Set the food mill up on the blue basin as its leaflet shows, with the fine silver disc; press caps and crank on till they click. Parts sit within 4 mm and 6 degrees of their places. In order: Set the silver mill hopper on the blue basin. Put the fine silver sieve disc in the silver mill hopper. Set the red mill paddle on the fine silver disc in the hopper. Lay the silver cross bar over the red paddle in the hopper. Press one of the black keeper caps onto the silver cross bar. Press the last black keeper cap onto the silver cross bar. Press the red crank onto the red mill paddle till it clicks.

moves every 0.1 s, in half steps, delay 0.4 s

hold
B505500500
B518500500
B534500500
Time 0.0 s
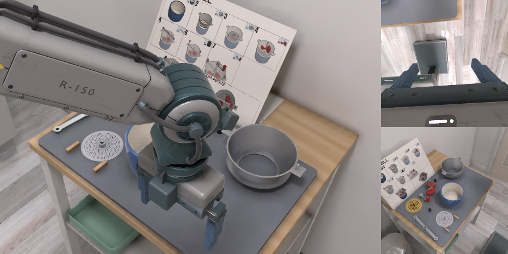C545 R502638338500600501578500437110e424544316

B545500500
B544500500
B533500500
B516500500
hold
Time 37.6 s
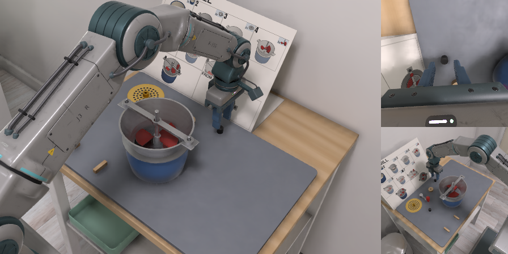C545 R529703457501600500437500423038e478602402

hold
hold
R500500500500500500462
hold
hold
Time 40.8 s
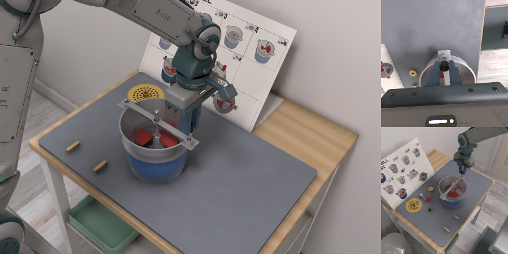C545 R506666413501600500437500423017e454555367

R502500500
R502504500
R500510500
R500512502
R500512502
R500512500
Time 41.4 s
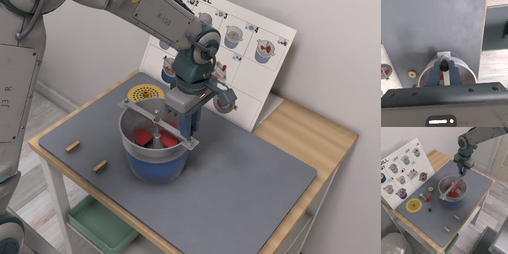C545 R506667413501600500437500423017e455556368

R500512498
R500514500
R500512500
R500510500
R500514500
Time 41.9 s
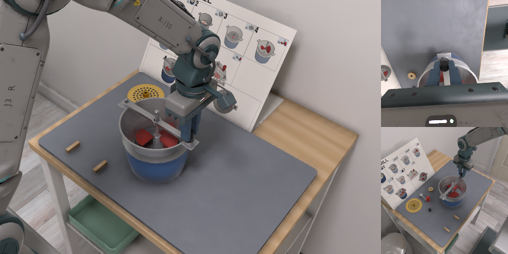C545 R506670413501600500437500423017e456557369

hold
R500508502
R500502502
R500498502
hold
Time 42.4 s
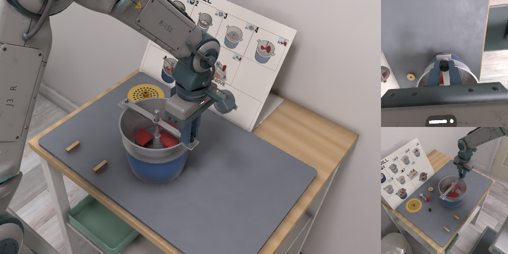C545 R506672413501600500437500423017e456557370

R500496500
hold
R500496500
hold
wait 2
R500500500
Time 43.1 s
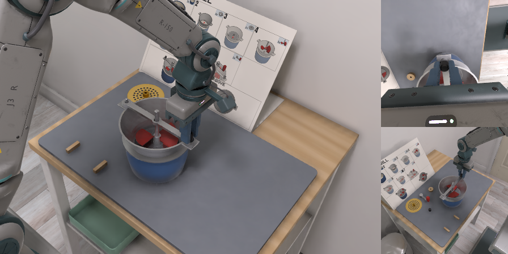C545 R506671413501600499437500423017e456557370

R500502500500500500521
hold
R498502500
hold
R500496500
R500476500
R498452502
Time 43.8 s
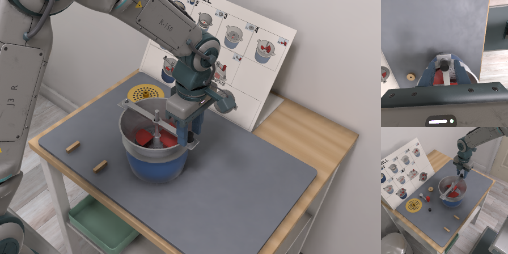C545 R506672413501600499437500423038e456557370

R484430518
R470422538
R451438562500500500500
R437462579
R429490591
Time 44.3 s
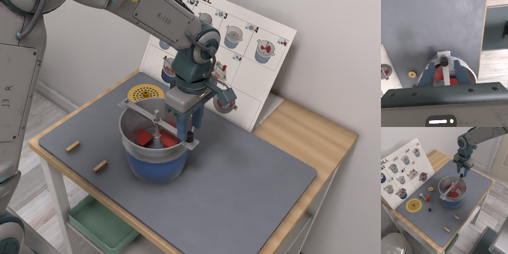C545 R505663414501600500437500423038e453555367

R427508595
R427524593
R427532589
R431542587e493534556
R435552585
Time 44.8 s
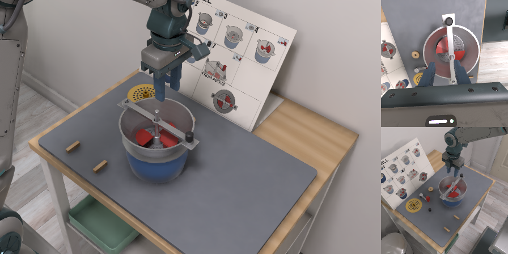C545 R488656437501600499437500423038e446555372

R443566579
R447576572
R458592554
R472604536
R488608516
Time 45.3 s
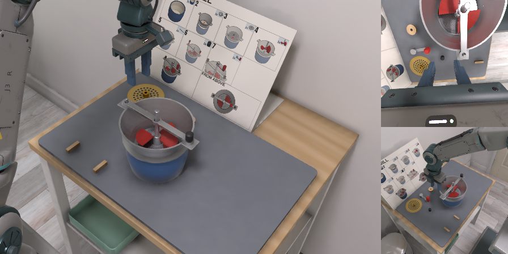C545 R473667456501600499437500423038e444565387

R498604504
R502582498
R502558498
R500528498
R500510498
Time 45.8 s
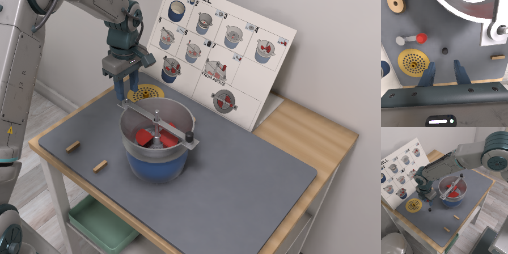C545 R467695465501600499437500423038e444579402

hold
hold
R500512498500498500500
R500526496
R500534496
R500532498
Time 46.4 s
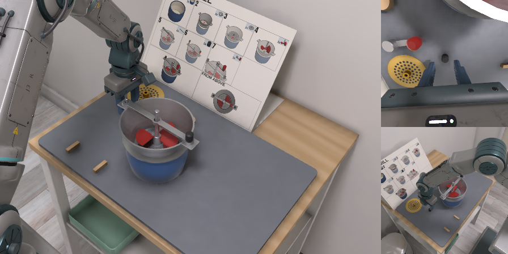C545 R467700464501600500437500423038e445583405

R500528498
R500524498
R500514500
hold
hold
